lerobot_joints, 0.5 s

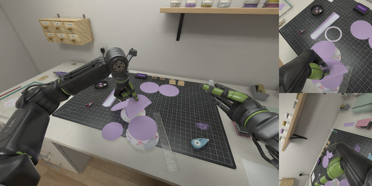R joints 52 43 -36 143 -154 83 -22, 467 -103 302, 61 79 0, 73 -56 -38, 96, tips 15 -12 123, 21 106 124, 4 106 125, -13 107 122, -28 104 102. L joints 80 44 -61 106 75 -105 134, 499 173 158, 11 -58 -81, -30 -79 53, 0, tips 15 -40 125, 16 -53 126, 7 -45 63, -10 -42 57, -22 -41 51. Torso joints 289. Camera 105 26 512, 76 24 -61, 30 -95 0
{"right_j1.pos": 52.0, "right_j2.pos": 43.5, "right_j3.pos": -35.8, "right_j4.pos": 143.3, "right_j5.pos": -154.3, "right_j6.pos": 82.6, "right_j7.pos": -21.5, "right_grip.pos": 100, "right_thumb_x.pos": 15.0, "right_thumb_y.pos": -12.0, "right_thumb_z.pos": 123.1, "right_index_x.pos": 21.1, "right_index_y.pos": 105.6, "right_index_z.pos": 124.2, "right_middle_x.pos": 4.0, "right_middle_y.pos": 106.3, "right_middle_z.pos": 125.3, "right_ring_x.pos": -12.5, "right_ring_y.pos": 106.7, "right_ring_z.pos": 121.6, "right_little_x.pos": -28.1, "right_little_y.pos": 104.4, "right_little_z.pos": 102.2, "left_j1.pos": 79.7, "left_j2.pos": 44.3, "left_j3.pos": -60.9, "left_j4.pos": 105.8, "left_j5.pos": 74.7, "left_j6.pos": -105.2, "left_j7.pos": 134.3, "left_grip.pos": 0, "left_thumb_x.pos": 14.9, "left_thumb_y.pos": -39.6, "left_thumb_z.pos": 125.2, "left_index_x.pos": 16.3, "left_index_y.pos": -52.8, "left_index_z.pos": 126.0, "left_middle_x.pos": 6.5, "left_middle_y.pos": -44.8, "left_middle_z.pos": 62.9, "left_ring_x.pos": -10.2, "left_ring_y.pos": -41.6, "left_ring_z.pos": 56.7, "left_little_x.pos": -21.7, "left_little_y.pos": -40.9, "left_little_z.pos": 51.4, "t1.pos": 288.6}

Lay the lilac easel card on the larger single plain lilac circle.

{"right_j1.pos": 54.1, "right_j2.pos": 43.0, "right_j3.pos": -35.3, "right_j4.pos": 142.9, "right_j5.pos": -152.5, "right_j6.pos": 83.9, "right_j7.pos": -21.8, "right_grip.pos": 100, "right_thumb_x.pos": 14.9, "right_thumb_y.pos": -12.0, "right_thumb_z.pos": 123.1, "right_index_x.pos": 21.1, "right_index_y.pos": 105.6, "right_index_z.pos": 124.3, "right_middle_x.pos": 3.9, "right_middle_y.pos": 106.3, "right_middle_z.pos": 125.3, "right_ring_x.pos": -12.6, "right_ring_y.pos": 106.7, "right_ring_z.pos": 121.6, "right_little_x.pos": -28.2, "right_little_y.pos": 104.3, "right_little_z.pos": 102.2, "left_j1.pos": 88.6, "left_j2.pos": 35.3, "left_j3.pos": -72.6, "left_j4.pos": 115.7, "left_j5.pos": 80.7, "left_j6.pos": -103.2, "left_j7.pos": 156.2, "left_grip.pos": 0, "left_thumb_x.pos": 16.9, "left_thumb_y.pos": -60.0, "left_thumb_z.pos": 117.2, "left_index_x.pos": 20.3, "left_index_y.pos": -32.2, "left_index_z.pos": 117.3, "left_middle_x.pos": 6.6, "left_middle_y.pos": -44.7, "left_middle_z.pos": 63.3, "left_ring_x.pos": -10.2, "left_ring_y.pos": -43.6, "left_ring_z.pos": 55.6, "left_little_x.pos": -21.3, "left_little_y.pos": -41.0, "left_little_z.pos": 51.1, "t1.pos": 278.9}
